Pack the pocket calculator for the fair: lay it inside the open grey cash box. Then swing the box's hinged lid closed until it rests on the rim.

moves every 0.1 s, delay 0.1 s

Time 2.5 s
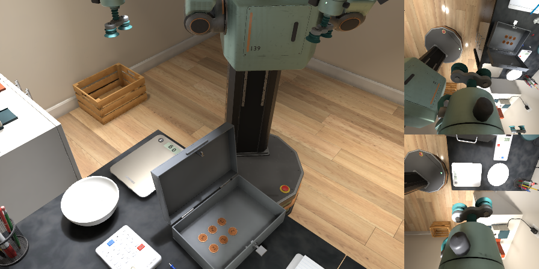C543 R457586425504599490456493410040e501532488 L568588423488599500425491435040e621537480

hold
R500505496499499500500
R500513489497498501500
R500523480494496501500
R500531472492494501500
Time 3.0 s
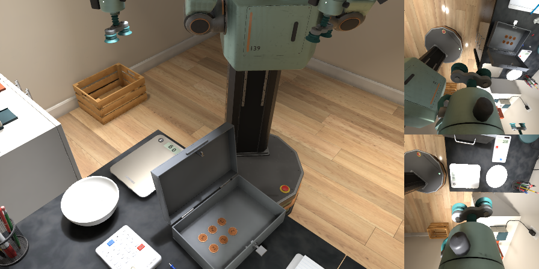C543 R456592420503599486459489409040e503533483 L568588423488599500425491435040e621537480

R500536467490493501500
R499538465489493502500
R499539465489492502500
R499539465489492502500e500518470
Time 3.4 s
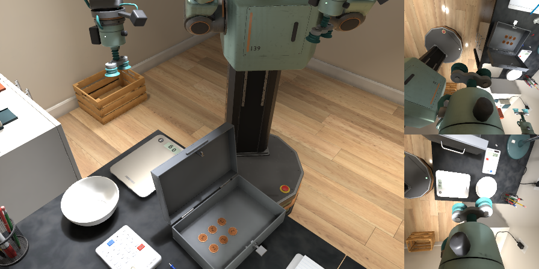C543 R456607406504596473469475408040e505539472 L568588423488599500425491435040e621537480

R499539465489492501500e497519470
R500539465489493501500
R500540465489493501500
R499540466489493502500
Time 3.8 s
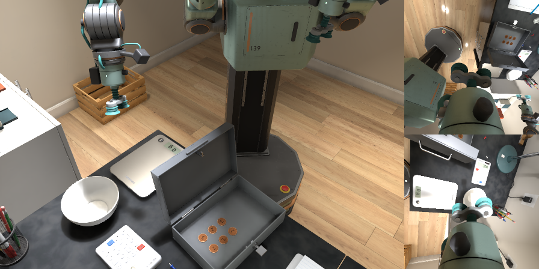C543 R456624392506591460479462410040e503547460 L568588423488599500425491435040e622537480

R499540465489492502500
R500539465489492501500
R500539464489492501500e486530474
R499540465489493502500
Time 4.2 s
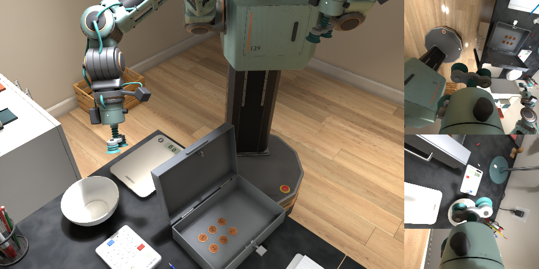C543 R455640377509585448490448415040e497558449 L568588423488599500425491435040e622537480

R500539466489493502500
R500537467489493501500
R500532472491494501500
R500524478493495501500
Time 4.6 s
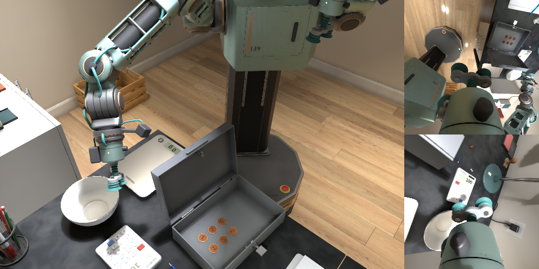C543 R455657363514576437500436423040e490571440 L568588423488599500425491435040e621537481

R500514487495497500500
R500506495
hold
hold
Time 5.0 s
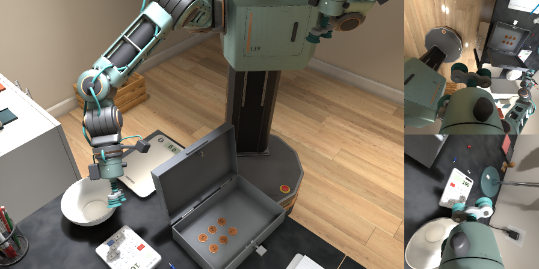C543 R455660360515574435501434425040e487575438 L568588423488599500425491435040e621537481

R501499498
R502499489503499501500
R504500479507499502500
R507506472511498503500
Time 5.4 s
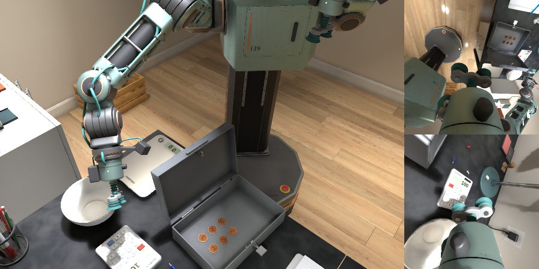C543 R456659356515577438502437422040e487578437 L568588423488599500425491435040e621537481

R510513469514497504500
R511525474516497505500
R511534483517497505500
R511543493517497504500
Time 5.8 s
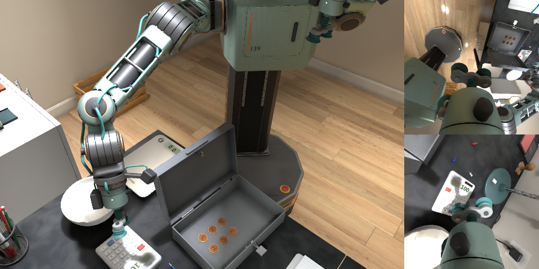C543 R460669346512590458509457410040e482594432 L568588423488599500425491435040e621537481

R510546499516497504460
R508546503515497504500e480566498
R505539504513497504500e485562502
R502529503509498502500e493544503
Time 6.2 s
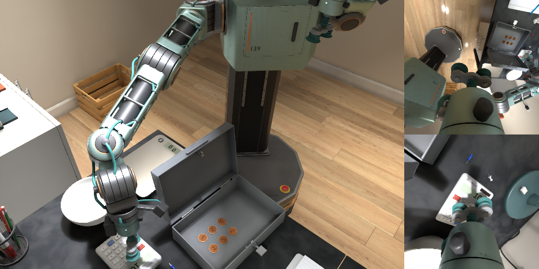C543 R463688346508598480515479403000e474620431 L568588423488599500425491435040e621537480

R501519501504499501500e500526502
R501514500e500517502
R501513500
R500509500500500500500
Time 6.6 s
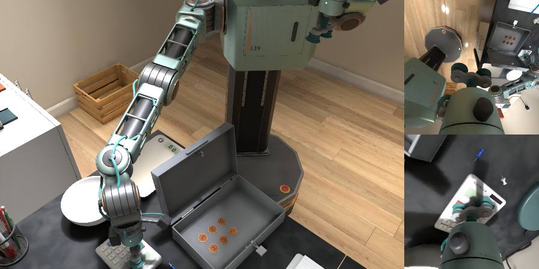C543 R463694347507598484516483403000e474628432 L568587423488599500425491435040e622537480

hold
hold
hold
R500493501e500486498
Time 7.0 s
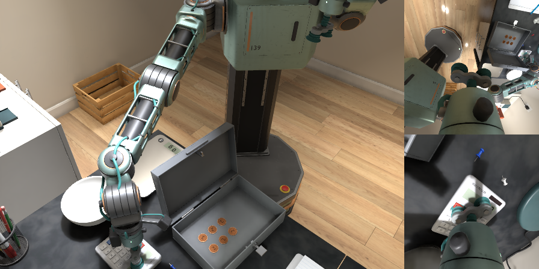C543 R463694346507598482516481403000e474629432 L568587423488599500425491435040e622537480

R500480502e503468496
R500464500e503458495
R500456500e502461499
R500459500
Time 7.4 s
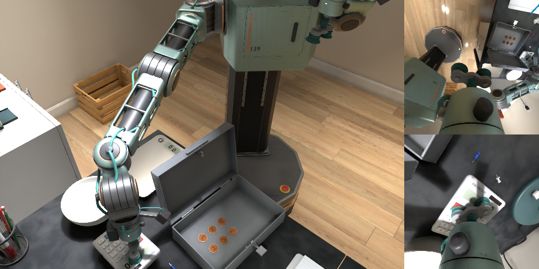C543 R463682347507598484516483403000e475615431 L568588423488599500425491435040e621537480

R499470500
R499485499
hold
hold
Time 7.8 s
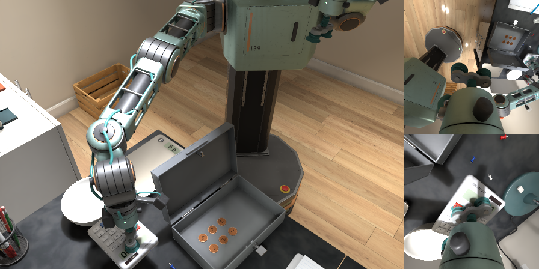C543 R463675347507598484516483403000e475609431 L568588423488599500425491435040e621537480

hold
R499488500499503500500
R498475499499507500500
R498460499499511500500
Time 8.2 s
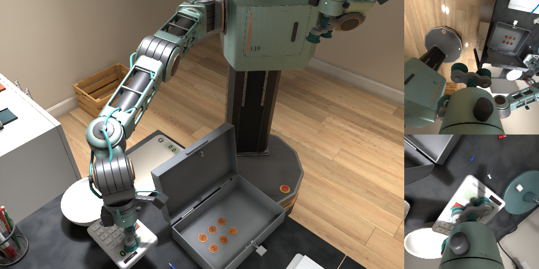C543 R463670346507598484512483402000e476605432 L568588423488599500425491435040e621537480

R500452500499514500500
R503447500499516500500
R507448499500517500500e508470506
R512451498500518500500e511476504
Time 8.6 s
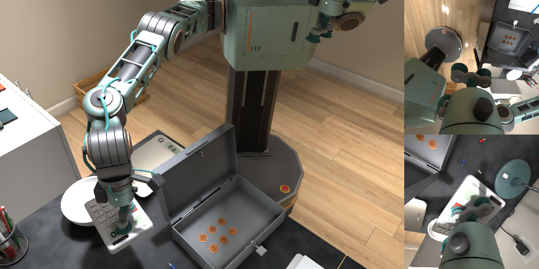C543 R465646346503598483487483402000e478591434 L568588423488599500425491435040e621537480

R516457498499519501500e514478504
R520463499499519501500e517479504
R523468499499518500500e519480504
R526474499499518500500e521482504
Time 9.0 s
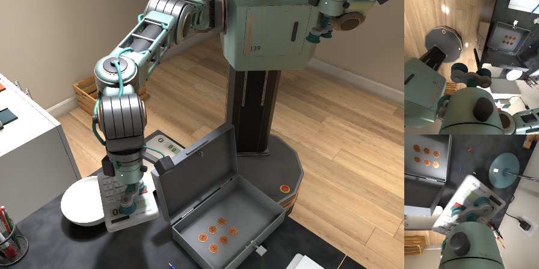C543 R472633346498598482464483408000e485582436 L568588423488599500425491435040e621537480

R528480499500519500500e522485503
R530486500500519501500e524488503
R531493501499518501500e525490502
R532500502499519501500e525491503
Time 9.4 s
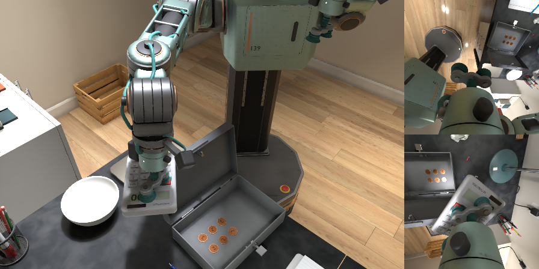C543 R484627346493598484441483421000e494577437 L568588423488599500425491435040e621537480

R532505503499519500500e525493502
R532512504499518500500e525495502
R531518505499518501500e524497503
R530524506500518501500e524499502
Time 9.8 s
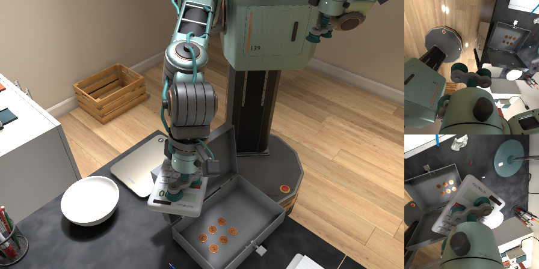C543 R498632348490598486422483440000e504575437 L568588423488599500425491435040e622537480

R529530508500519500500
R527537510499519500500
R524543512499518501500e515510497
R519546513500517501500
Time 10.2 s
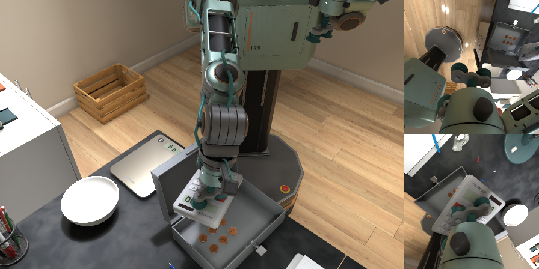C543 R509647351487598488408484464000e512577437 L568588423488599500425491435040e621537480

R516549515501516501500
R513550514500515501500e503521491
R509547514500513501500
R505538511500510501500
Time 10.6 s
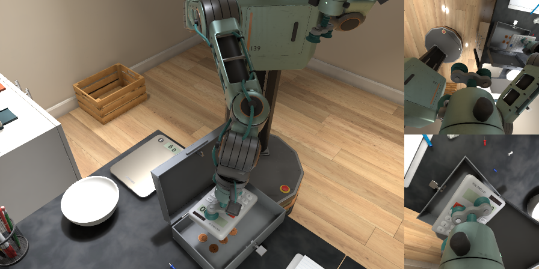C543 R515667357484598493403483485000e512585434 L568588423488599500425491435040e621537480

R503527508500507501500
R501514505500504500500e497509496
hold
hold
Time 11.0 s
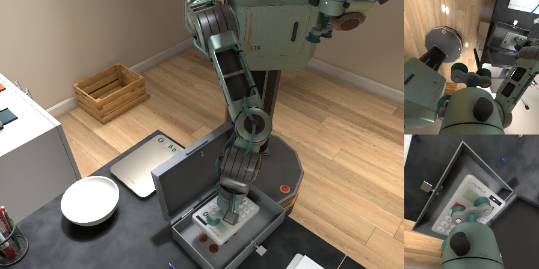C543 R516675360484599494402484491000e511589432 L568588423488599500425491435040e622537480

R500499500500500501500
R500501500
R500509500
R499518500500499501500
R499528500500498501500
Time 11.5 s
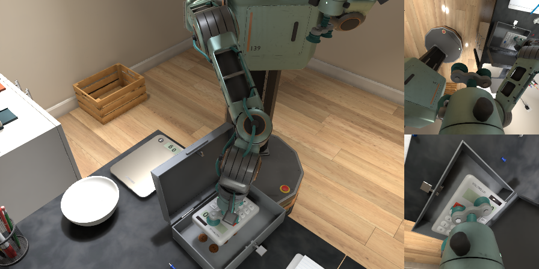C543 R516677360484598494402483491000e511592431 L568588423488599500425491435040e622537480

R499531500500498500500
R499527501
R499520501
R499514500
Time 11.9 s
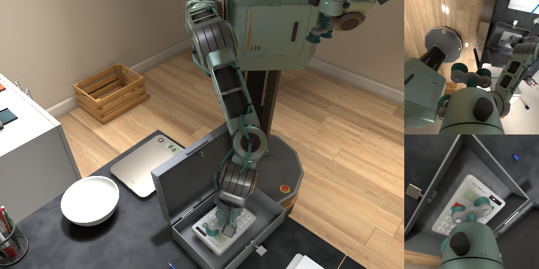C543 R515689360484599494402484489000e510599430 L568588423488599500425491435040e622537480

R500511501500499501500
R500506500
R500503500500500500530
hold
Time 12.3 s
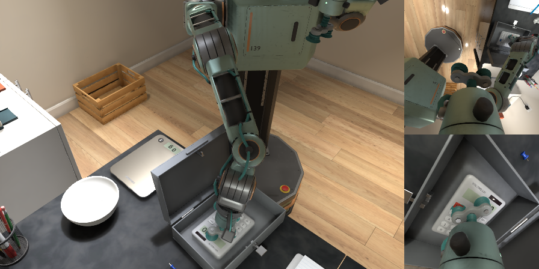C543 R515693360484598494402483488000e511601429 L568588423488599500425491435040e622537480

hold
hold
R500500500
hold
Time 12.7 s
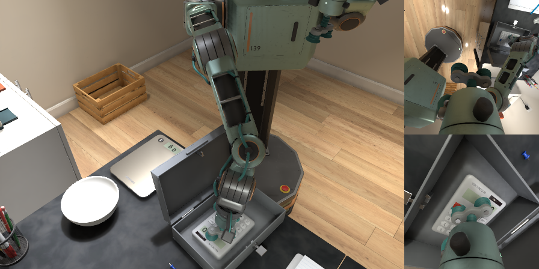C543 R515693360484599494402484489040e511601429 L568588423488599500425491435040e622537480

hold
hold
hold
R500489500498499499500
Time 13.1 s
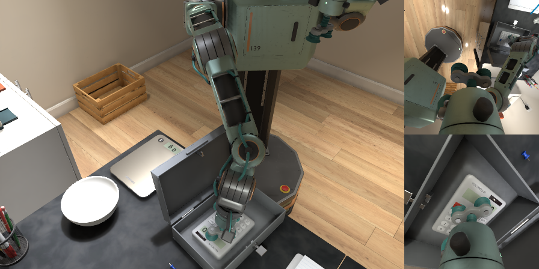C543 R515693360484599494402484489040e511601429 L568588423488599500425491435040e622537480

R500475501495497497500
R499460502492496495500
R498451504491495494500
R498446506490494493500e471447520
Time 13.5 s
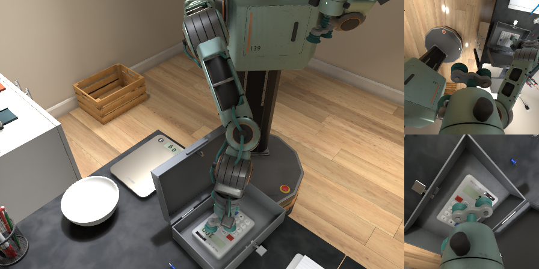C543 R515678360491598483402488485040e502585433 L568588423488599500425491435040e622537480

R497446508489494493500
R496447511488494492500
R495448514487493492500
R493450518486492491500
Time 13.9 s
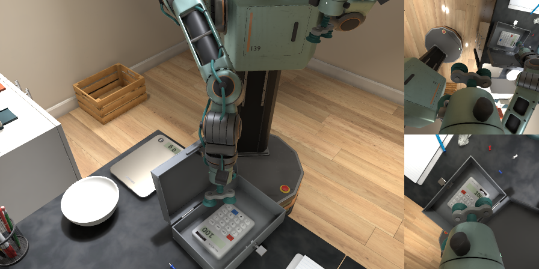C543 R513653366505592462403495476040e487565445 L568588423488599500425491435040e621537480

R493453522486492491500
R492459526486492491500
R490466529486492491500
R489474533486492491500
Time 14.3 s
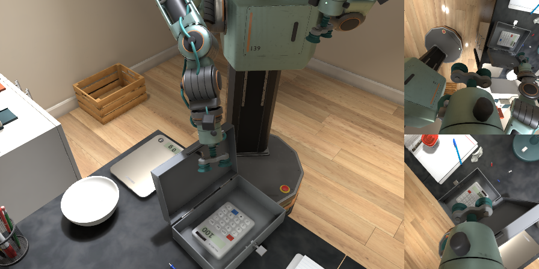C543 R510638375519582447406500466040e467554462 L568588423488599500425491435040e621537480

R489482536486492490500
R490490539486492490500
R491498541486492491500
R492507543486492491500
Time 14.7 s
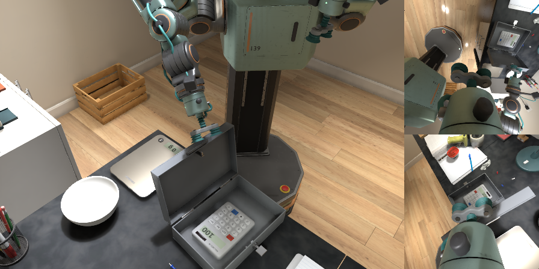C543 R505633392536566434411504455040e445557479 L568588423488599500425491435040e621537480

R494516543486491490500
R498524542486491490500
R502530539485491491500
R508536534485491491500
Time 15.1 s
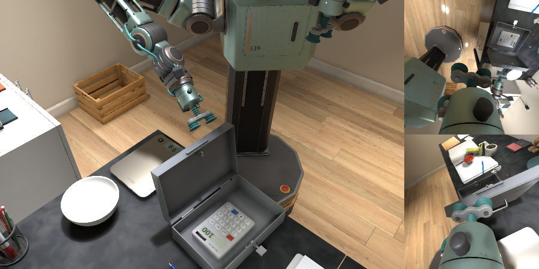C543 R504642409552545427417504444040e422582491 L568588423488599500425491435040e621537480

R512538528485492491500
R514536518487493492500e492550489
R515532510489494493500e508521466
R517528504490494494500e517512452
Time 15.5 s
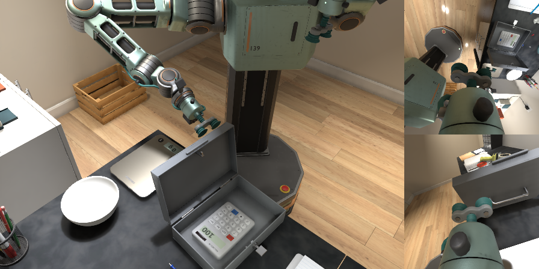C543 R510658418564524427424502435040e417604487 L568588423488599500425491435040e622537480

R518524500491495495500e520519453
R516518498492496496500
R510510499
hold
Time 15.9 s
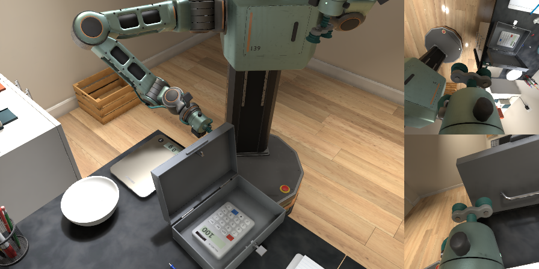C543 R515664417568515428427500432040e423610472 L568588422488599500425491435040e622537480

R501500500500500499500
hold
hold
R506498492498500499460
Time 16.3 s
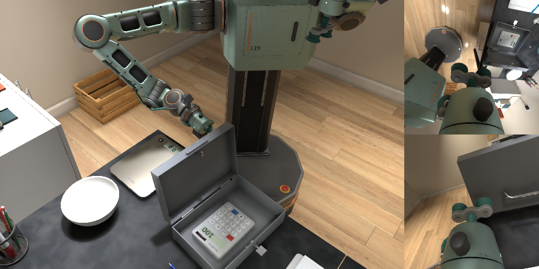C543 R516664417568514428427500432040e423611472 L568588423488599500425491435040e622537480

R513495486497500497500
R516494484497500497500
R514494485
R511494487
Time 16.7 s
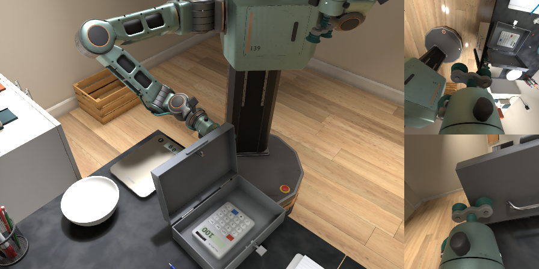C543 R521662411568509427427500432000e429611464 L568588422488599500425491435040e621537480

R510494489
hold
R503499498
hold
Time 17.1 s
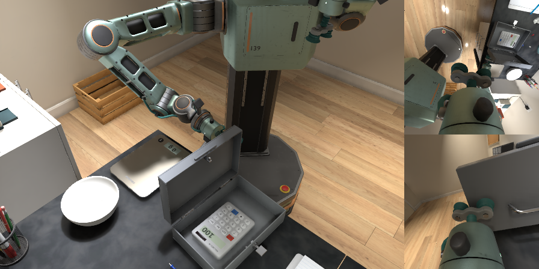C543 R524660408568509427427500432000e431610461 L568588423488599500425491435040e621537480

hold
R503499497503499503500
R507499494507499507500
R510498490511499510500
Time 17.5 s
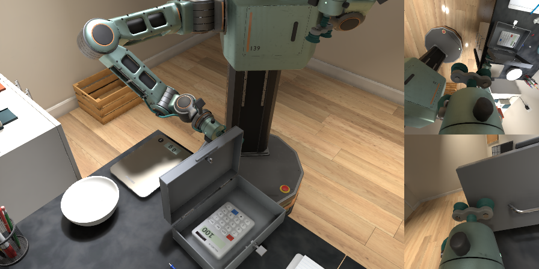C543 R525660407567515427426500432000e432606460 L567588423488599500425491435040e621537480

R512499489513498512500
R512500488514499514500
R512501488515499515500
R511502488515499515500
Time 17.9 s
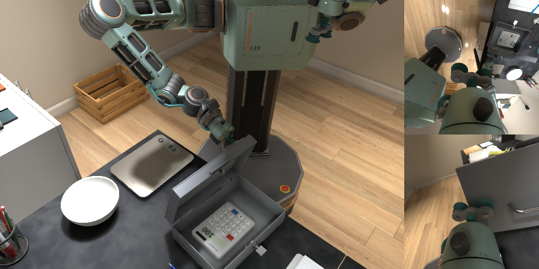C543 R531660401561544434427500432000e443585455 L568588423488599500425491435040e621537480

R511502487515499515500
R511503487515499515500
R511504487515499514500
R510505488515500514500
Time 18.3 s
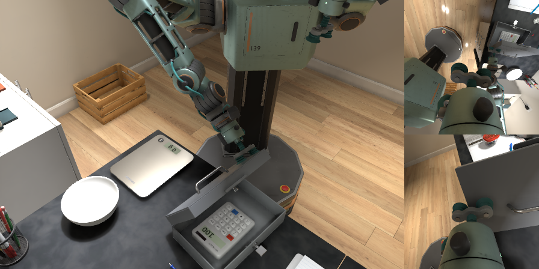C543 R535661396551566445427500432000e464567452 L568588423488599500425491435040e621537480

R510505488514500514500
R510506489514499513500
R509506489515499513500
R509507490515499514500
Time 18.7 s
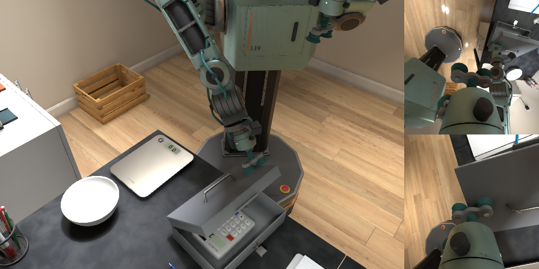C543 R540665391534586463427500432000e482562448 L568588423488599500425491435040e621537480

R509508490515500514500
R509510491515500514500
R508511491515499514500
R507512492515499513500
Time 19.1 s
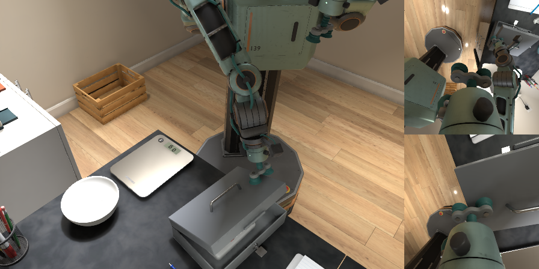C543 R543670387518596480427499432000e499565443 L568588423488599500425491435040e621537480

R506513493515499513500
R505513494514499513500
R505513495514500513500
R504510497511500511500
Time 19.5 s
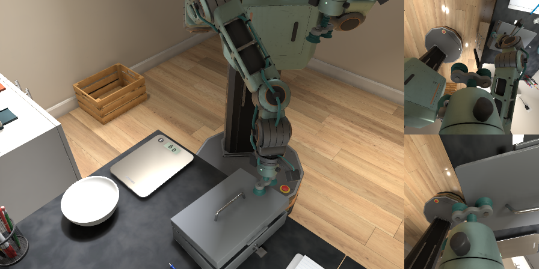C543 R545676385499600501427500432000e516575439 L568588423488599500425491435040e621537480

R503507498508500507500
R501503499505500504500
R500503500502499501530
R500503501
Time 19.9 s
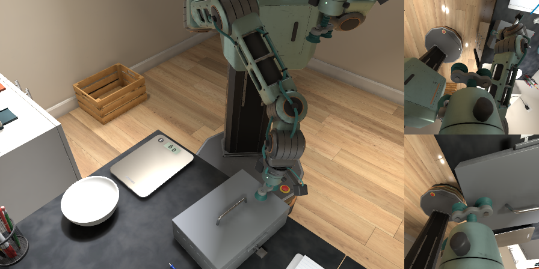C543 R546678384492599507427499432000e522580438 L568587423488599500425491435040e621537480

R500503501502500500500
hold
hold
hold
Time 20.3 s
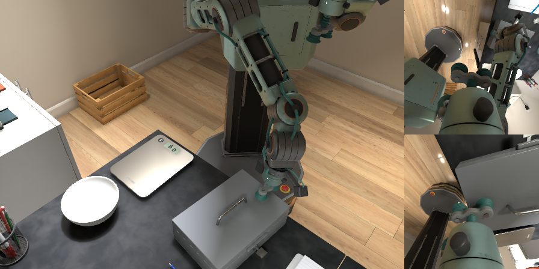C543 R546679384492599508427500432040e522580438 L568588423488599500425491435040e622537480

R500491500497500498500
R500482501494499497500
R499474503489499496500
R499472506486499494500
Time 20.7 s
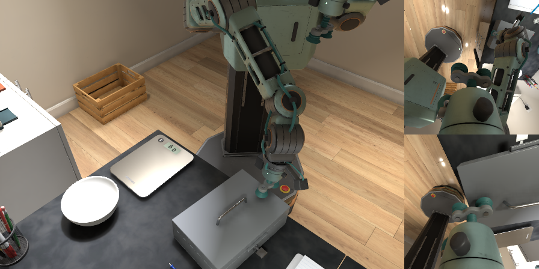C543 R546673384495600500427496431040e518573441 L568588422488599500425491435040e621537480

R498472508484499493500
R497474508484500493500
R496476509484500494500
R496478510484499494500
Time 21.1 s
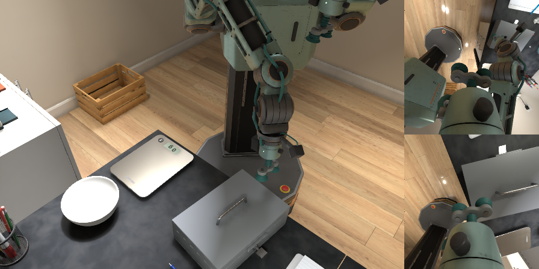C543 R545662388504597476427487433040e508559448 L568588423488599500425491435040e622537480

R496480510484499493500
R497481509484499493500e483480518
R497482509484499493500e486483518
R497483508484499494500
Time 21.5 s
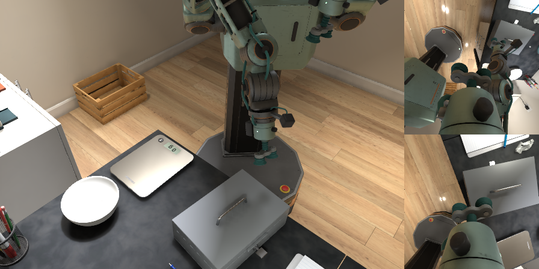C543 R544653392514588454426478436040e501550456 L568588423488599500425491435040e621537480

R497485507485499494500
R498486506486499494500
R498490505488500495500
R499493503491500496500
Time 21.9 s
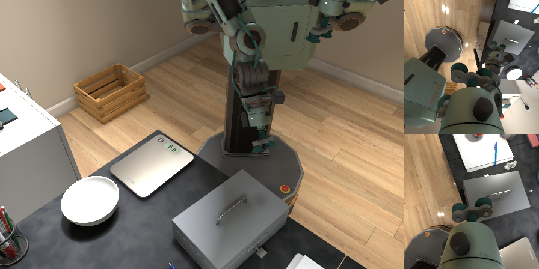C543 R542647395522574436425471441040e496547461 L568588423488599500425491435040e621537480

R500496501
hold
hold
hold
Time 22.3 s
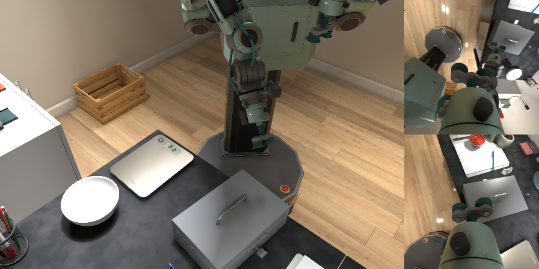C543 R543646395523572435424471441040e495547461 L568588423488599500425491435040e621537480

hold
hold
hold
hold
